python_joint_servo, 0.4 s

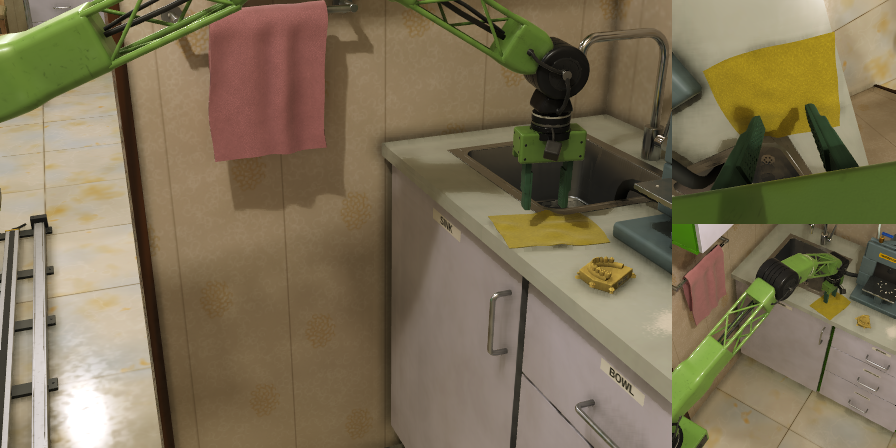R joints 12 62 59 0 58 92, 1088 -212 923, 1 0 -100, -97 23 -1, 54. Torso joints 711. Base. Camera 335 -1376 1490, 28 87 -41, 95 -31 -2
arm.servo_j([0.203, 1.091, 1.038, -0.002, 1.007, 1.603])
arm.gripper.move(0.054)
torso.move(0.711)
base.move(0.000, 0.000, 0.000)

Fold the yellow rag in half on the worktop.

arm.servo_j([0.207, 1.087, 1.047, -0.004, 1.010, 1.614])
